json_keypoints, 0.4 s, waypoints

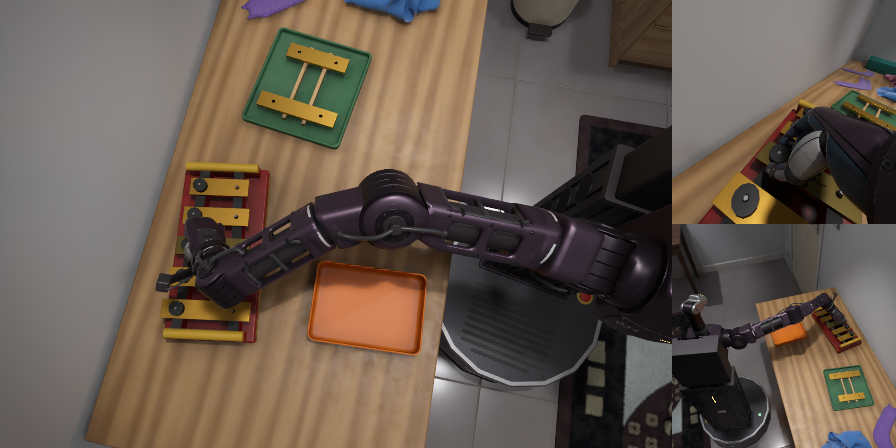R 259 -779 84, 22 -43 -87, -89 -47 0, 17, tips 13 19 105, 13 60 106, 5 36 62, -9 34 55, -18 33 49. Base. Camera 315 -458 892, -23 -10 -97, -37 93 -1
{"arm": {"points": [231.6, -726.6, 188.9, 274.7, -770.2, 84.1, 242.3, -787.2, 84.3], "thumb": [12.6, 18.9, 104.6], "index": [12.9, 60.0, 105.6], "middle": [5.2, 36.2, 62.5], "ring": [-8.6, 33.7, 55.0], "little": [-18.3, 32.9, 48.8]}, "base": [0.0, 0.0, 0.000]}

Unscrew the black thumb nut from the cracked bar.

{"arm": {"points": [245.4, -719.8, 187.4, 277.2, -773.0, 83.0, 241.6, -782.0, 83.2], "thumb": [12.7, 18.2, 104.6], "index": [13.1, 58.9, 105.5], "middle": [5.1, 36.3, 62.7], "ring": [-8.6, 33.8, 55.7], "little": [-18.2, 32.9, 49.2]}, "base": [0.0, -0.1, 0.000]}
